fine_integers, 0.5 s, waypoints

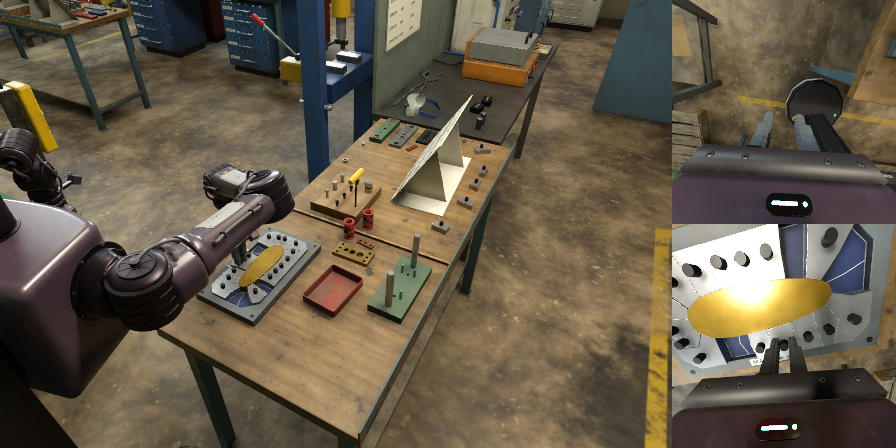R 543 -105 914, 0 1 -100, -92 38 0, 12. L 349 257 1065, 0 -1 -100, -18 -98 1, 31. Base. Camera -306 -641 1826, 74 21 -63, 26 -97 -2
54299,-10489,91374,-17433,26010,129,1239,34944,25706,106476,31241,-2777,-3,3132,0,0,0

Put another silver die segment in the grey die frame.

54358,-10674,90830,-17445,26032,71,0,34936,25676,106487,31317,-2805,1,3132,9,-10,0
